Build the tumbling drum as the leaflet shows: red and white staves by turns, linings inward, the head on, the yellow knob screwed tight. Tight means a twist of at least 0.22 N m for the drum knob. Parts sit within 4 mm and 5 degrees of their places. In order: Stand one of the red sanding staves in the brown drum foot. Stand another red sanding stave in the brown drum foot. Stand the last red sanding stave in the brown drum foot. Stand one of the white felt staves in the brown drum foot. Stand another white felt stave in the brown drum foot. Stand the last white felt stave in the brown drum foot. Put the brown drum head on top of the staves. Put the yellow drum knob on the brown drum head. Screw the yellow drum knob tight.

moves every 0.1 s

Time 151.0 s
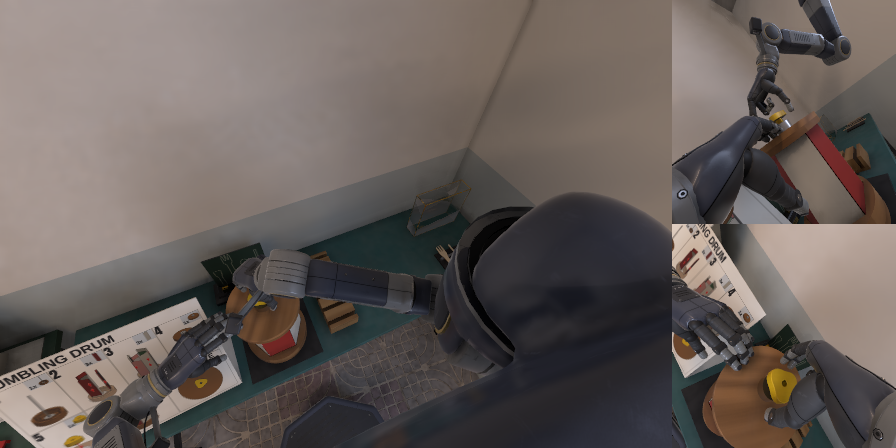C552 R459652319501600500414501550070t515505624i524590626m506590625r490540562l478540556e555625304 L441673300558559556457580459096t515512623i521395624m504394625r488393622l472396602e450633220

R501500500499448500500m500499500
R501500500499450500500l501499502
R500500499499451500500r500501501l500500502
R499499499498451501500r500501501
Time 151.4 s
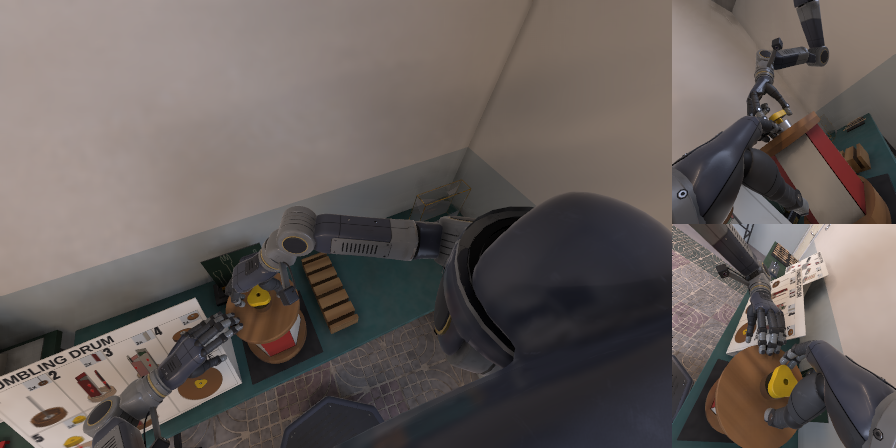C552 R460653319502600501403502476070t515504624i524589626m507590625r490539565l479539559e561609325 L441673299558559556457580459096t515512623i521395624m504394625r488393622l472396602e450634219

R499498500498450501500r500501501 Lm501508501
R498498500499448500500r500501501
R498498500499447500500
R498498499499446501500
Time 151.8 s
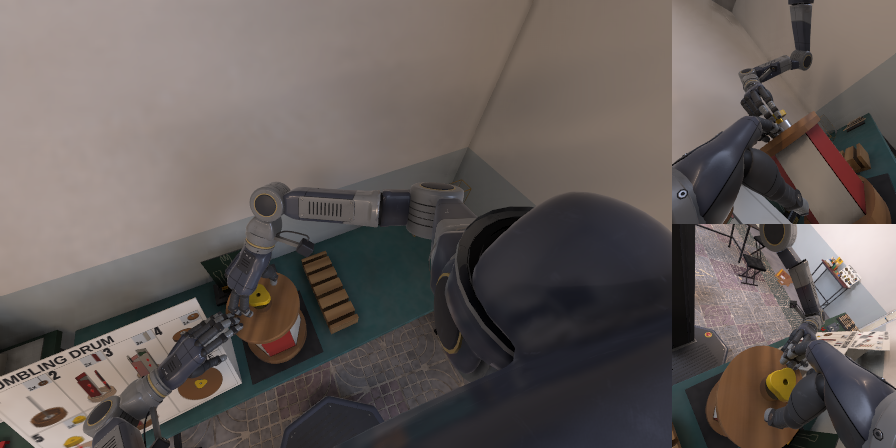C552 R460652319501600500450501414070t515504624i524589626m507590625r490540566l479539560e548599336 L441673299558559556457580459096t515512623i521395624m504394625r488393622l472396602e450634219

R499498499499446501500 Li500514504
R499499499499446500500e444477509
R499499499500446500500e443473505 Li500514503
R499499499500446500500 Lm500509502
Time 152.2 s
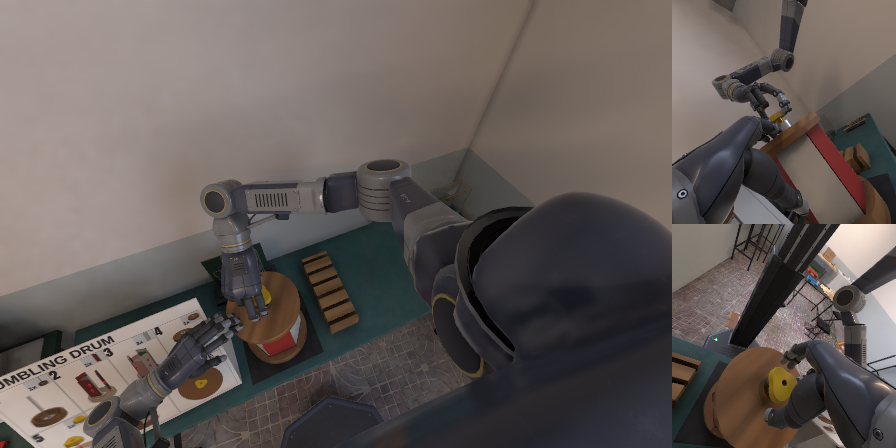C552 R460652319500600500531500405070t515504624i524589626m507590625r490540566l479539560e525590340 L441673299558559556457580459096t515512623i521395624m505394625r488393622l472396602e450634219

R500500499500447500500e452483492
R500500500500447500500
R500499500500452500500e467485491 Li499515504m499509502
R500500499500462500500
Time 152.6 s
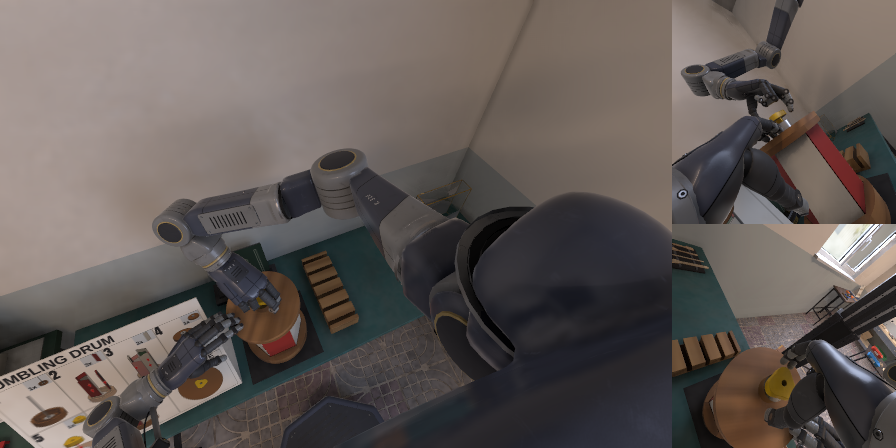C552 R460652319500600500588499452070t515504624i524589626m507590625r490540566l479539560e507582337 L441673299558559556457580459096t515512623i521394624m504393625r488393622l472396602e451633219

R501500499500475500500
R501500500 Li500514503m500509501
R501500500500498500500 Li500514503m500509501
hold
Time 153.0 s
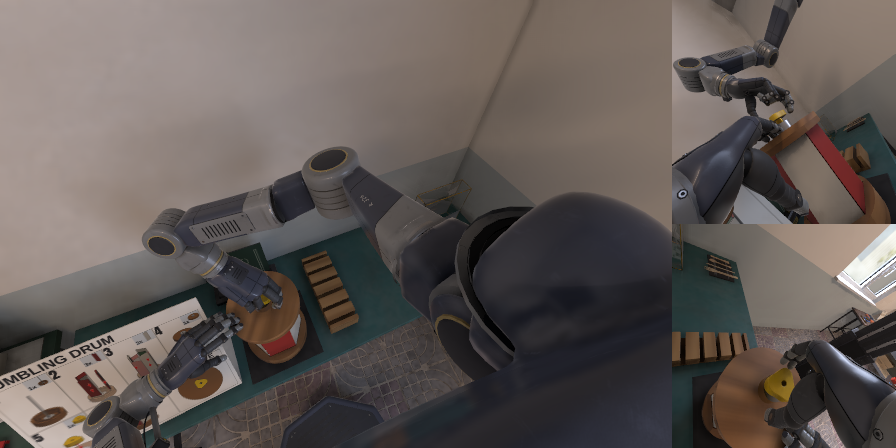C552 R460652319501600499594499466070t515504624i524589626m507590625r490540566l479539560e504581335 L441673299558559556457580459096t515512623i521395624m504393625r488393622l472396602e450634219

Lm500509501
Rt500509500i500492500m500492500
R500500499501501500500t500513500i500489500m500488500
R500500500t500512500i500489500m500488500
R500500500500501500500t500511500i500488500m500488500
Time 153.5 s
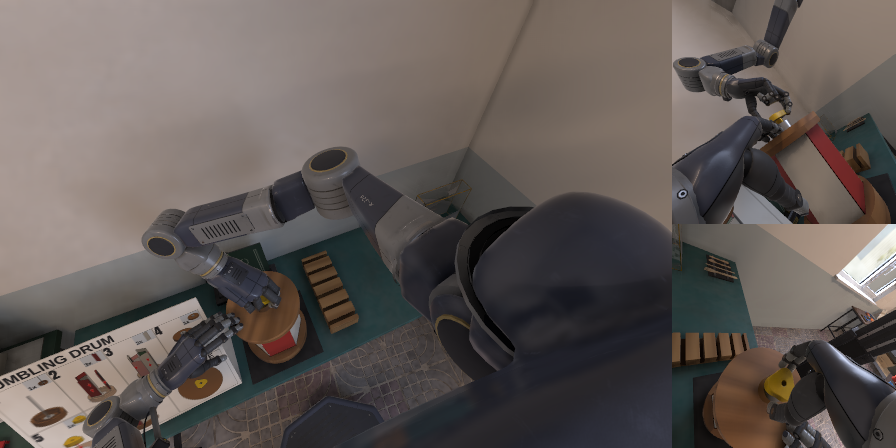C552 R460652319501600500594499466049t515515624i524579626m507579625r490540566l479539560e504581335 L441673299558559556457580459096t515512623i521395624m504394625r488393622l472396602e450634219

R501500500500502500500t500510500i500488500m500488500
R501500500500504501500t500509500i500494500m500501500
R500500500500511501500t500501500i499499499m500498499
R499501500500522500500t501506499i499497499m500496498r500500498l500500498e509504503
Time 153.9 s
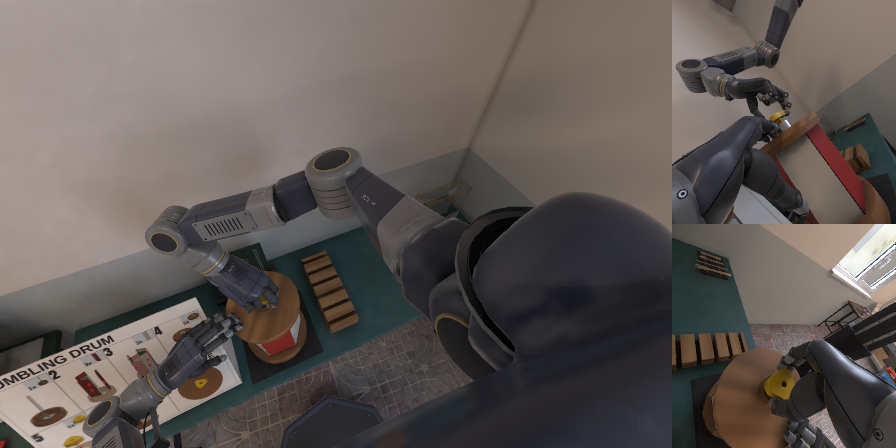C552 R460652319500600500590500457041t514519625i525574626m507577626r490540566l479539560e505582336 L441673299558559556457580459096t515512623i521395624m504394625r488393622l472396602e450634219

R500501500500533500500t502508498i499495499m500493498r500500497l501500497
R500500500501543501500i499494499
R500500500500548501500t502509498i499493499m500493498r500500497l501501497e535513509
R500500500500549500500t501510498i498492498m500492498r500500497
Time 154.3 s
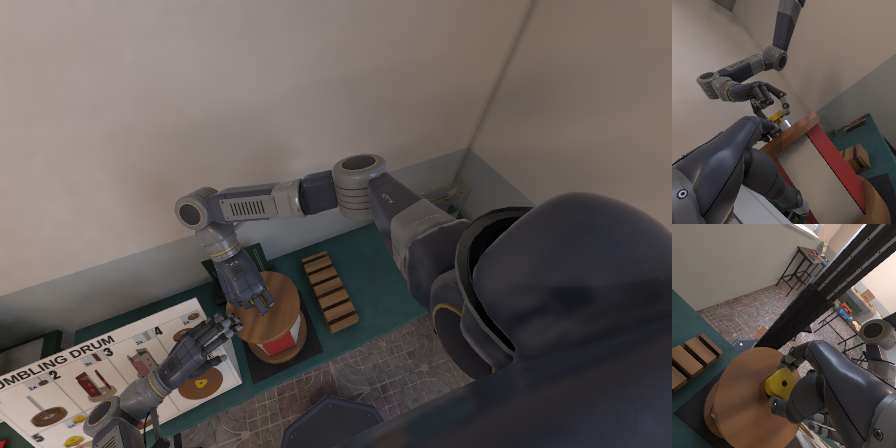C552 R460652319500600500549500413039t515520624i525574626m506576625r490540563l479539557e516587339 L441673299558559556457580459096t515512623i521395624m504394625r488393622l472396602e450634219

R500500500500549500500t501511498l500500498e545516505
R500500500500549501500r500500497l500500498
R500500501501549501500l500500498e550515498
R500500501501549500500r500501497l500501498
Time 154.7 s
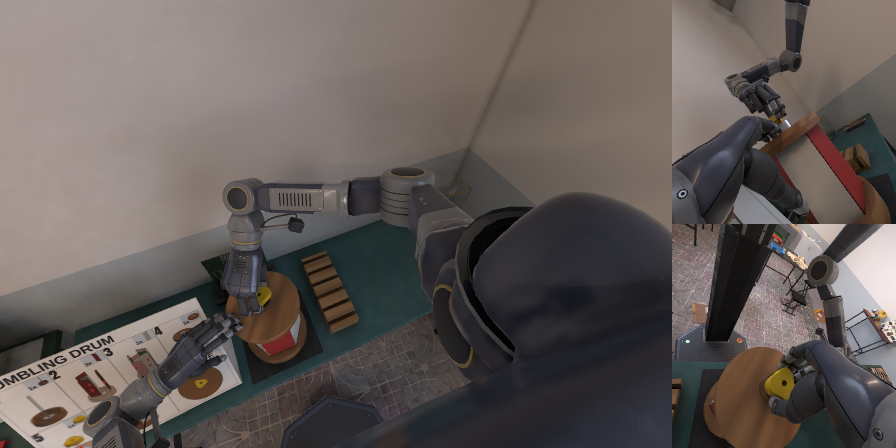C552 R460652319500600500476500403039t515520624i524574625m506575625r491540559l479540554e537594340 L441673299558559556457580459096t515512623i521395624m504394625r488393622l472396602e450634219

R500501501500549500500l500501498e547513490 Lm501508501
R501501501501549501500
R501501501501548500500r499501498l500501498
R501501501501546500500 Li500514504
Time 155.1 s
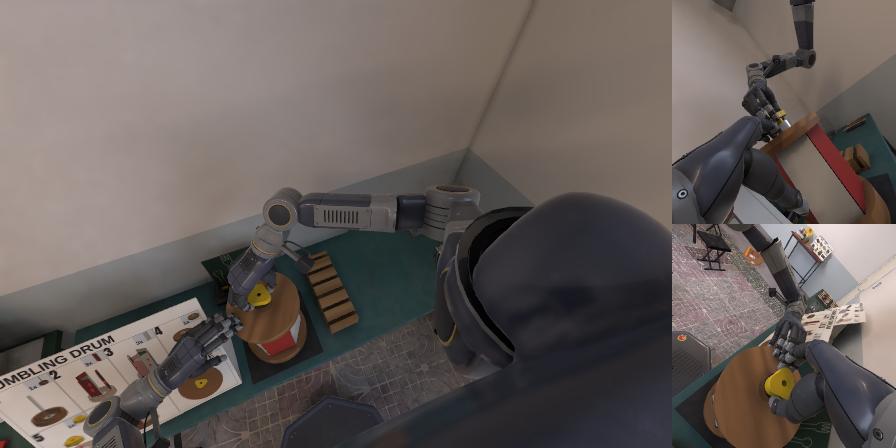C552 R459652319501600500416500446039t516521624i524574625m506575625r490541557l479541552e556600334 L441673299558559556457580459096t515512623i521395624m504394625r488393622l472396602e450634220

R501501501501544500500
R501501500501544500500 Li500514503
R501501500501545500500 Lm500509502
R501501500501547500500
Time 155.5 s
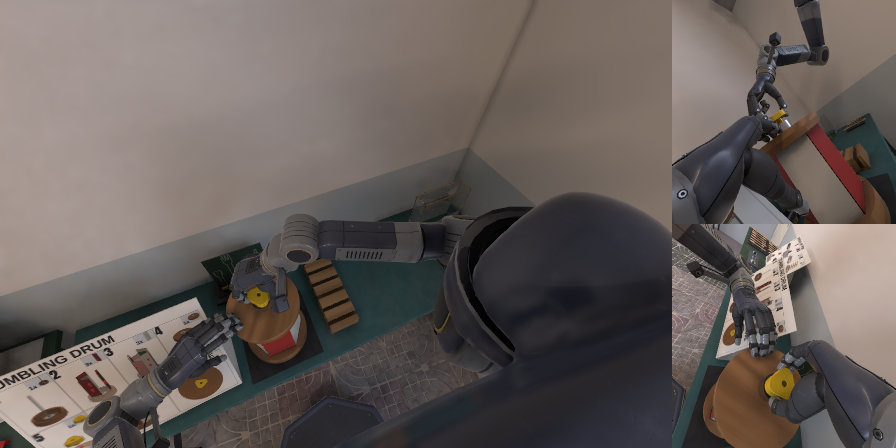C552 R459652319500600500401500511039t516521624i524574625m506575625r490542556l478541551e563610323 L441673299558559556457580459096t515512623i521395624m504393625r488393622l472396602e450634220

R501501500501549499500
R501500500501549499500 Li499515504
R501500500501548500500 Li499514503
R501501500501546500500e462519474
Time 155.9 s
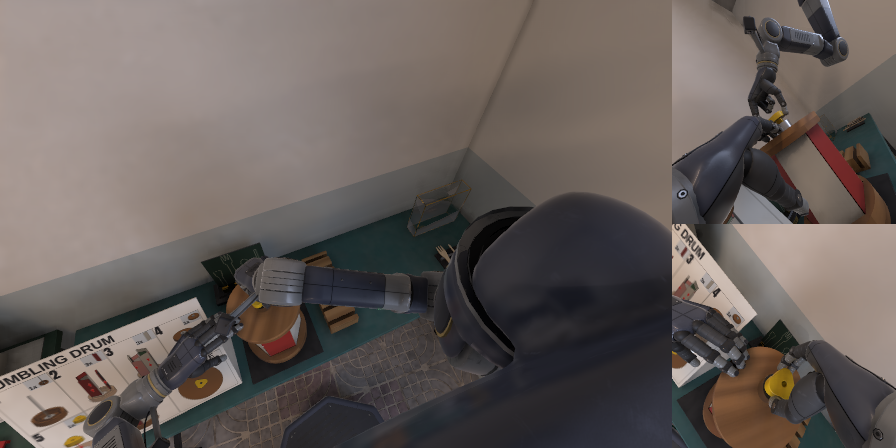C552 R459652319499600500435500576038t516521624i524574625m506574625r490542556l478541551e552626304 L441673299558559556457580459096t515512623i521395624m504393625r488393622l472396602e450634220

R501501500500544499500e460507495
R501500500500538499500 Lm500509501
R501500499501530499500
R501500499501518500500
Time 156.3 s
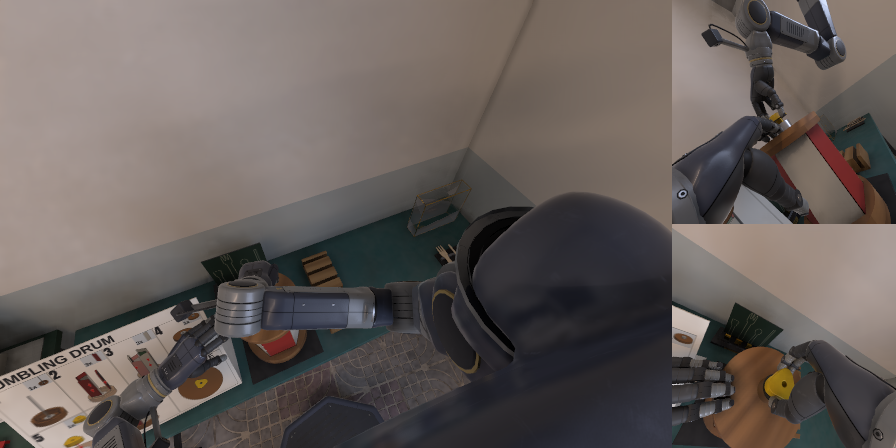C552 R460652319500600500487500599038t516521624i524574625m506574625r490542556l478541551e536628303 L441673299558559556457580459096t515512623i521395624m504393625r488393622l472396602e450634220

hold
hold
Rt500509498i499494499m500495499r500501500
R501500499499498499500t500504500i499497500m500498500
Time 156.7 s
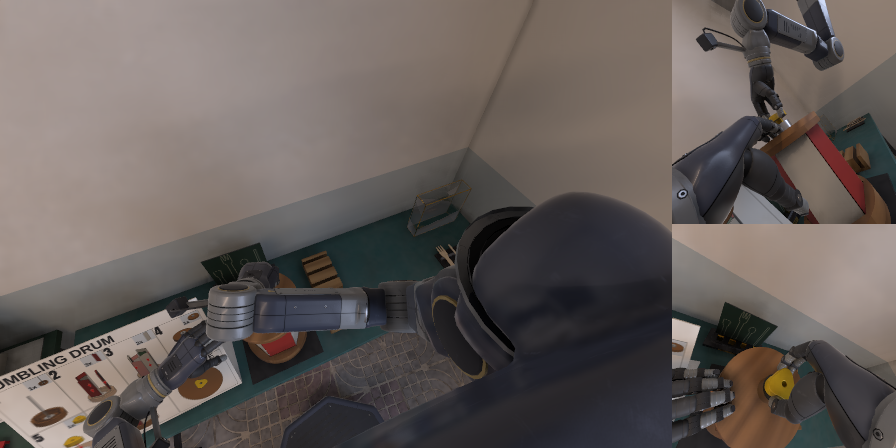C552 R460652319500600501493499600038t516521624i525574625m506574625r490542556l478541551e535628303 L441673299558559556457580459096t515512623i521395624m504394625r488393622l472396602e450634219

R501500499499496499500t500499500i500501500m500501500r500499500
R501499499500492500500t500498500i500502500m500502500r500499500
R501500499500481500500t499497500i500503500m500503500e520501498
R501500499499470500500t499496500i500504500m500504500
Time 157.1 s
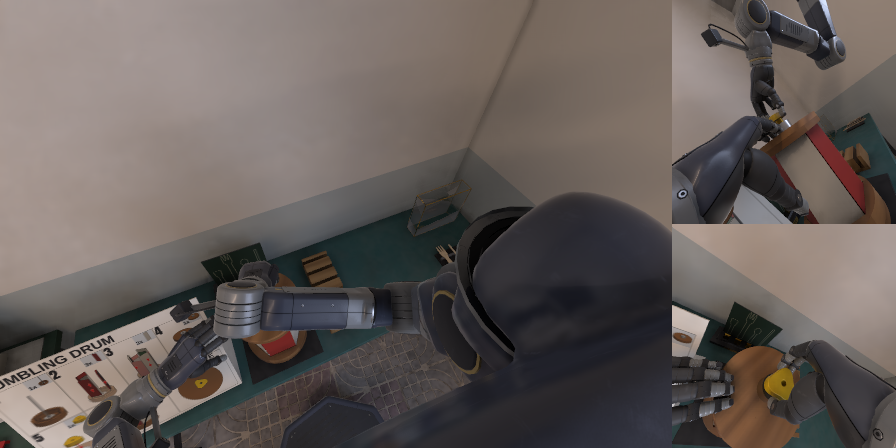C552 R460652319501600500478500597043t517518624i525576625m506577625r490541556l478541551e539628302 L441673299558559556457580459096t515512623i521395624m504394625r488393622l472396602e450634220

R500500499499462500500t499489500i499510500m501511500r500499502l500500502 Li500514503
R500500499500459501500t499487500i499512500m501515499r500499506l500499503
R500499499500456501500m501512500r500499505l501498506e534491510
R500499500500451500500m500504500l500499504
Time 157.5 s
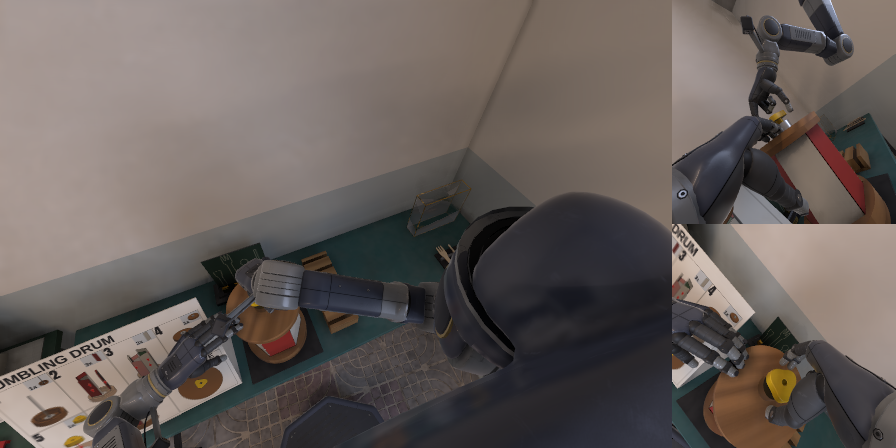C552 R460652319501600500425501566068t515506624i524588625m507591625r490540561l478540554e554626302 L441673299558559556457580459096t515512623i521395624m504394625r488393622l472396602e450634220

R500500500499448500500m500499500r500501504
R501501500499448500500m500497500r500500504l500500502
R500500501499449500500r500501503
R500498501499450500500r500500502
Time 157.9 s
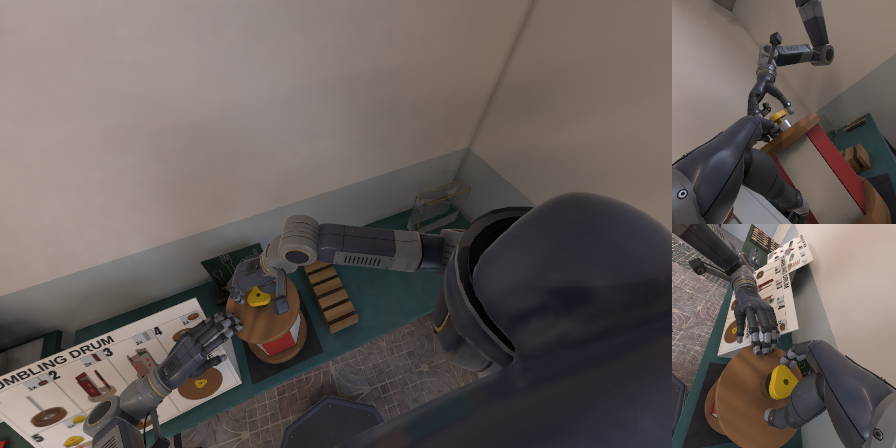C552 R460653319502600500400502492070t515504624i524589625m507589625r490540565l478540558e561610323 L441673299558559556457580459096t515512623i521395624m504394625r488393622l472396602e450634219

R499498500499450501500l501500502e482472532
R498498500499448501500
R498498499499447500500
R498498499499447500500
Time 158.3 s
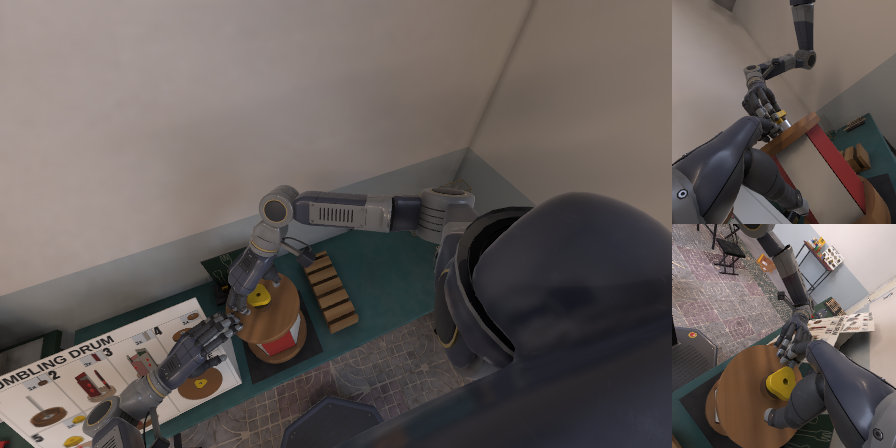C552 R460652319501600501435501424070t515504624i524589625m507589625r490541566l479540559e550599335 L441673299558559556457580459096t515512623i521395624m504394625r488393622l472396602e450634219

R499499499499446500500e448481514 Li500514504
R499499499499446500500
R499499499499447500500e445477505
R499499499500447500500e447476501 Li500514503
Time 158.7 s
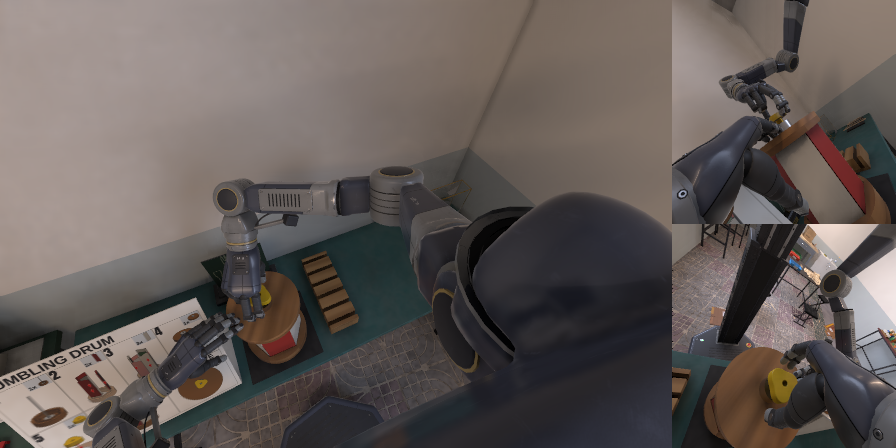C552 R460653319501600500512499401070t515504624i524589625m507589625r490541566l479540559e527591340 L441673299558559556457580459096t515512623i521395624m504394625r488393622l472396602e450633219

R500499500500447500500
R500500499500448500500e456483491
R500500499500452500500
R500500500500460500500
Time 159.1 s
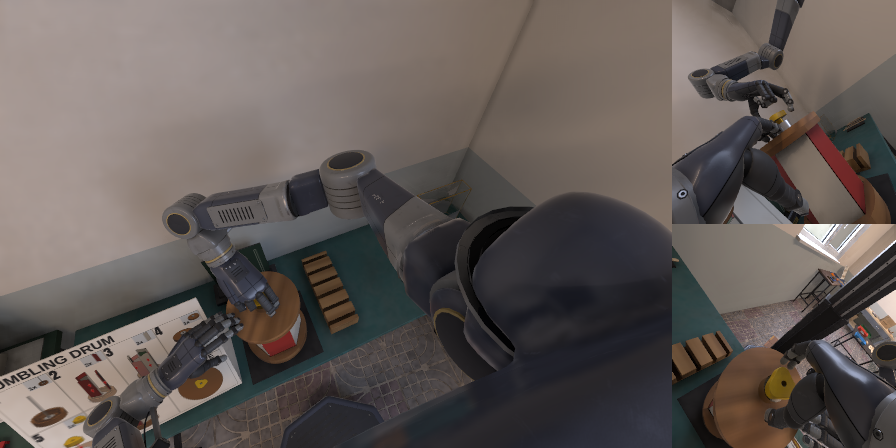C552 R460652319500600500579500439070t515504624i524589625m507589625r490541566l479540559e508583337 L441673299558559556457580459096t515512623i521395624m504394625r488393622l472396602e450634219

R500500500500472500500
R501499500500487500500
hold
hold
